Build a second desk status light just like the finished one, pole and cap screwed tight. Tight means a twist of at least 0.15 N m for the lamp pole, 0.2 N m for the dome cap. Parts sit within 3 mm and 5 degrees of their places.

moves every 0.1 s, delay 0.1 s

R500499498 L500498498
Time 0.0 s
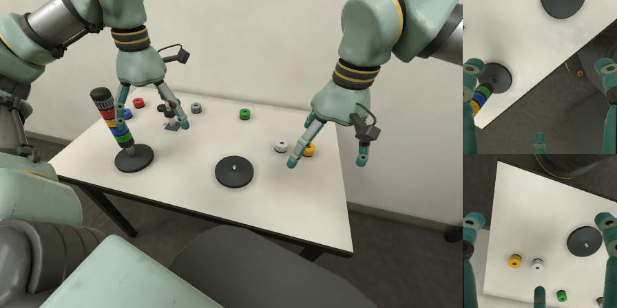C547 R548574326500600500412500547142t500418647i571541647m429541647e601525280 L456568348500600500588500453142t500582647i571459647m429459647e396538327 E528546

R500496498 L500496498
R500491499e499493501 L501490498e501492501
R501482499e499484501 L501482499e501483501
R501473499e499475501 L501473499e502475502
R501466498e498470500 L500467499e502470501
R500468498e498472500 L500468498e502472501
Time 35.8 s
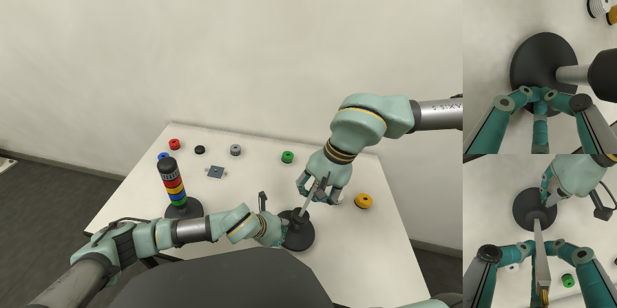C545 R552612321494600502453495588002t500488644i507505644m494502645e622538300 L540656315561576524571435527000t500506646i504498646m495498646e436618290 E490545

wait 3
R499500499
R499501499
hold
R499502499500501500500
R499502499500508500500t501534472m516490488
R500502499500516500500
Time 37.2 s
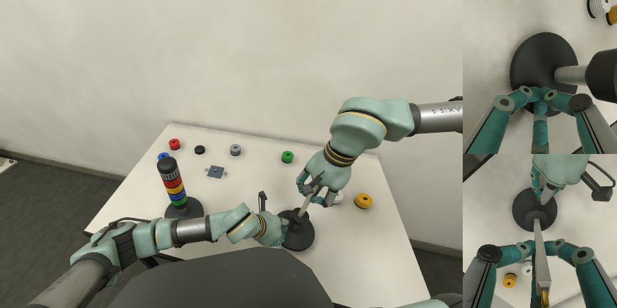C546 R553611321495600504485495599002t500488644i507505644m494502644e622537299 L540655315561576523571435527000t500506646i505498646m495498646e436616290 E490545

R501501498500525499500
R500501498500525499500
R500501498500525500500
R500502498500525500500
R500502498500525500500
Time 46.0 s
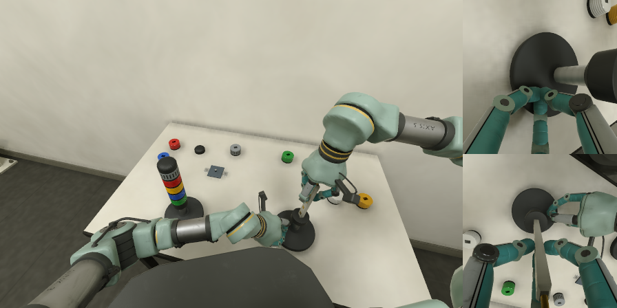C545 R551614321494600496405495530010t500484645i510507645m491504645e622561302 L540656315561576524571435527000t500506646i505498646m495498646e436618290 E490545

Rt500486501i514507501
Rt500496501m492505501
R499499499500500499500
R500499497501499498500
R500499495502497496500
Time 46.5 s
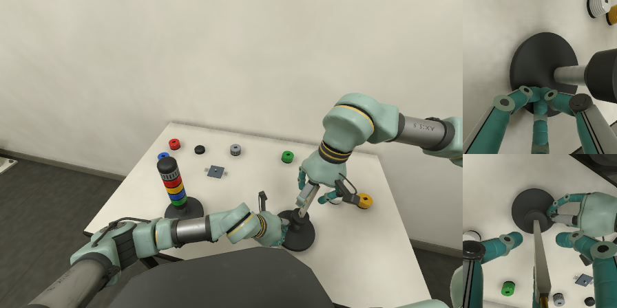C545 R551614321494600496405495530048t500467646i527516646m472516647e622561302 L540656315561576524571435527000t500506646i505498646m495498646e436618290 E490545

R501500494503496495500
R501500494503494495500
R501500496503486496500
R500499497501475498500
R500499498500460499500
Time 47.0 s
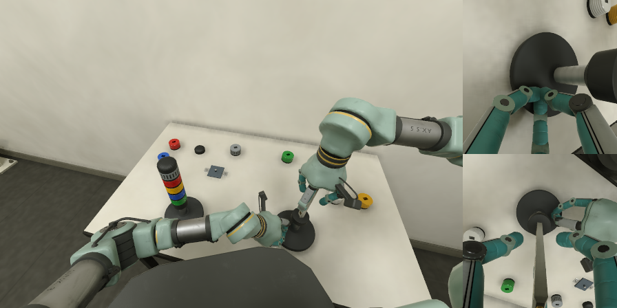C545 R552614319500600499403500522048t500468647i528516646m472516647e620560304 L540656315561576524571435527000t500506646i505498646m495498646e436618290 E490545

R500499499500447500500
R500499500500439501500
R499499499500436500500
R499499499499435500500e499487501 Le502501499
R499499499500434500500
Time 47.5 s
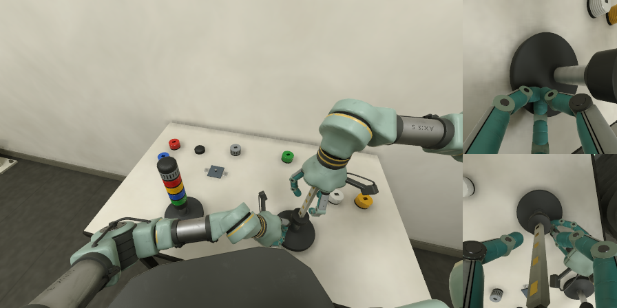C545 R552614318500600500413500451048t500468647i528516646m472516647e620557304 L540656315561576524571435527000t500506646i505498646m495498646e436618290 E490545

R499499499499434500500
R500499499500435500500
R500499499500435500500
R500499499500435500500
R499499499499435500500
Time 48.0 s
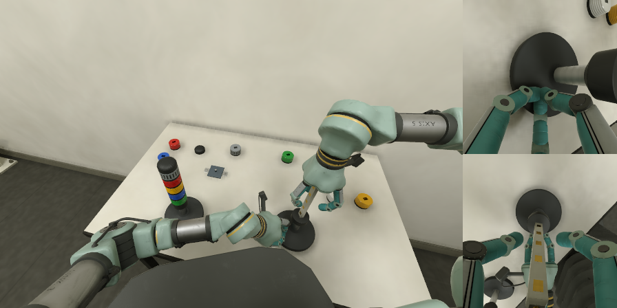C545 R552615318501600500492500400048t500468647i528516646m472516647e620553304 L540656315561576524571435527000t500506646i505498646m495498646e436618290 E490545

R499498499500435500500e498488501
R499498499499435500500
R499498499500434501500
R499499499500434500500
R499499499500435500500
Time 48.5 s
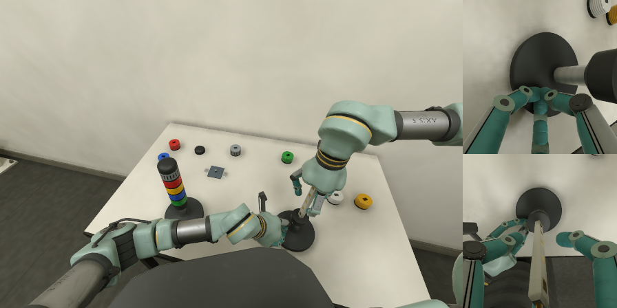C545 R553615319501600500577499436048t500468647i528516646m472516647e620549304 L540657315561576524571435528000t500506646i505498646m495498646e436618289 E490545

R500499499500435500500
R500499499499435500500
R500499499499435500500e498488500
R499498500499435500500
R499498500500435500500
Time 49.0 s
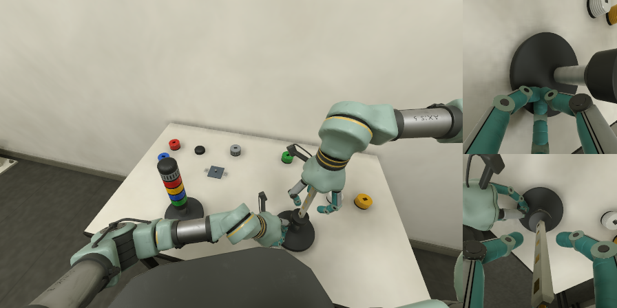C545 R553615319501600500596499527048t500468647i528516646m472516647e619545304 L540657315561576524571435527000t500506646i505498646m495498646e436618289 E490545

R500498500500434500500
R500499499500434500500
R500499499499436500500
R499499499499446500500
R499498499499457500500
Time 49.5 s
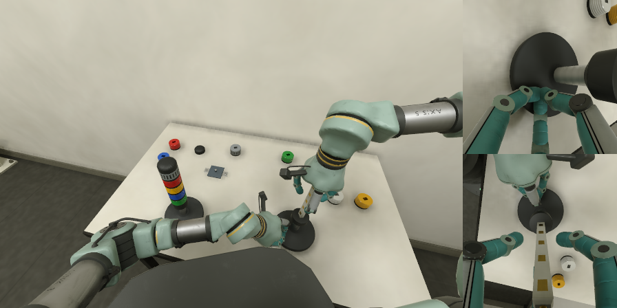C545 R552615319501600500532500595048t500468647i528516646m472516647e619540304 L540656315561576524571435527000t500506646i505498646m495498646e436618289 E490545

R500498496500472500500
R500499493500483500500
R500499493500492500500
R500499496
hold
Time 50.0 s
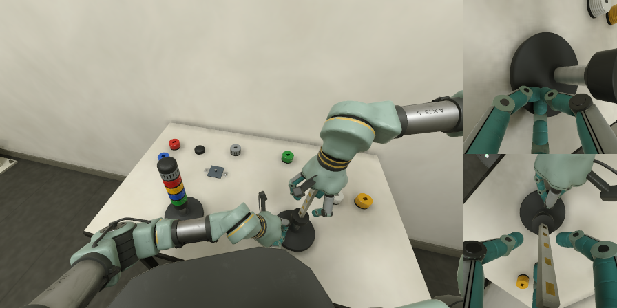C545 R552615318501600500489501599048t500468647i528516646m472516647e619539304 L540656315561576524571435527000t500506646i505498646m495498646e436618289 E490545

hold
R499499500t500504500i497498500m504498500
R499499501501500501500t500505500m505498500
Rt500505500i496498500m505498500
Rt500505500i496498500m505497500
Rt500505500m504497500
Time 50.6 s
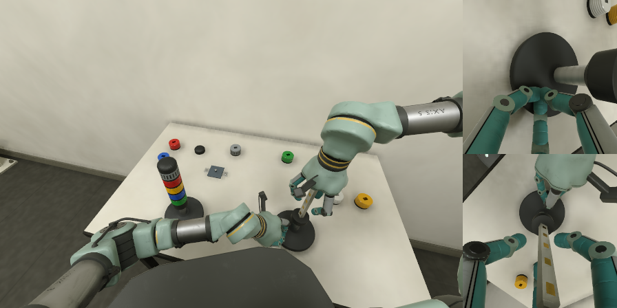C545 R552615318500600500488500599040t500472647i525514646m476514647e619539303 L540656315561576524571435527000t500506646i505498646m495498646e436618289 E490545

Rt500505500i496498500m505497500
Rt500505500m505497500
Rt500505500i496498500m505497500
Rt500505500i497498500m505497500
Rt500505500i497498500m505497500
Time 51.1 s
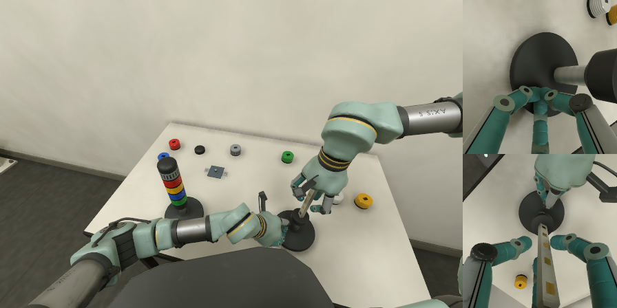C545 R552615318500600500488500599025t500480647i520512646m483510647e619539303 L540656315561576524571435527000t500506646i505498646m495498646e436618289 E490545

Rt500505500i496498500m505497500
Rt500505500i496498500m505497499
Rt500505500i496498500m505497499
Rt500505500i496498500m501500499
Rt500505500i496498500
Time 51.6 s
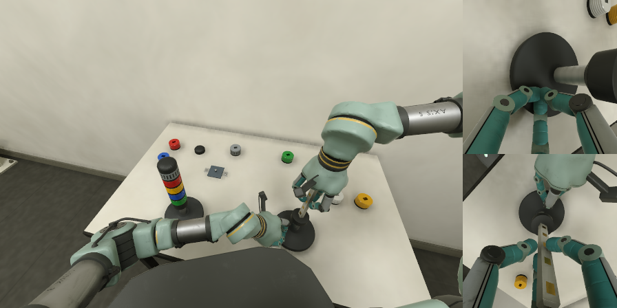C545 R552615318500600500488500599012t500488647i515509646m489506647e619539303 L540656315561576524571435527000t500506646i505498646m495498646e436618289 E490545

Rt500505500i496497500
R499499499500501500500t500502499i499499499m502499499
R499499499500507500500t500506496i491495495m511494495
R499499500500515500500t500512492i484491490m518490489e498499502
R498498500500522500500t500513492i482491489m519489488
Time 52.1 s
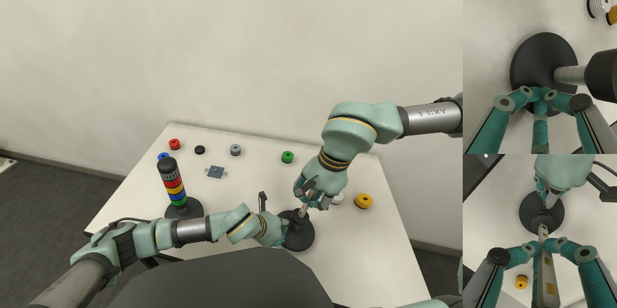C545 R552615318500600500490500600006t500493646i512506646m489506646e619539303 L540656315561576524571435527000t500506646i505498646m495498646e436618290 E490545

R497498499500524500500t500509495i487495493m514492492
R497498499500525500500
R497498499500525500500t500510494i485495491m515491490
R498498500500525500500i485495492
R498498500500525500500t500508496i487496493m514492492
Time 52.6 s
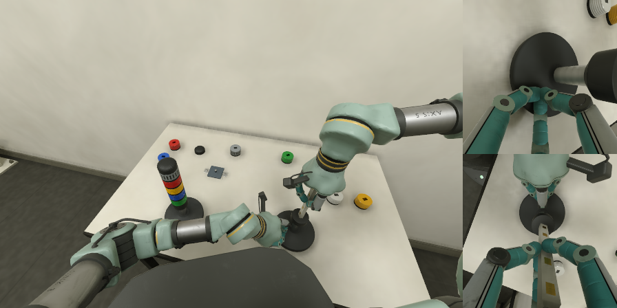C545 R552615318500600500528500596003t500494645i511505646m490506646e618541304 L540657315561576524571435527000t500506646i505498646m495498646e436618289 E490545

R497498500500525500500
R497498500500525500500t500508495
R497498501500525500500
R498498501501524500500t500509494i486496492m515491490
R498498501501524500500t500511494i484495491m517490489
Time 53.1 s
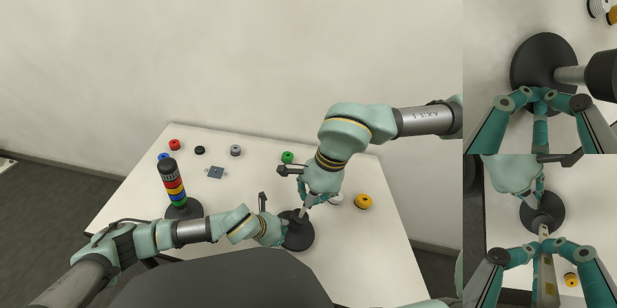C545 R551615318500600500558500581004t500494645i511505646m490506646e618542305 L540657315561576524571435527000t500506646i505498646m495498646e436618289 E490545

R498498500501524500500t500512493i482494489m519489487
R498498501500525500500t500513493i481494489
R498498501500525500500
R498498501500525500500m520489487
R498498501500525500500e498500501
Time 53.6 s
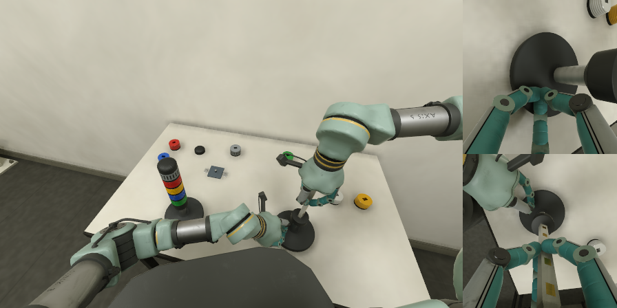C545 R551615319500600500583500555003t500495645i510505645m490505646e618544305 L540657315561576524571435527000t500506646i505498646m495498646e436618289 E490545

R499498501500525500500
R499498501500525500500
R499498501500525500500
R499498501500525500500
R500498501500524500500
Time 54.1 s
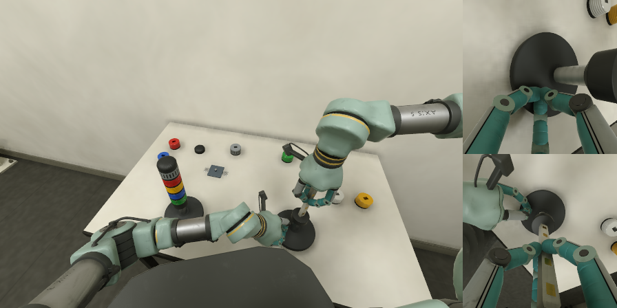C546 R551612319500600500598500520003t500495645i510505645m490505646e618542304 L541654315561576523571435527000t500506646i505498646m495498646e436616290 E490545

R500498501500524499500t500508495i485497492m516491490
R500498501500525499500t500507496i486498493m514491491
R500498501500525499500t500509495i484497492m516490489
R500498501501525500500t500508496i486498493m515492491
R500498501501525500500
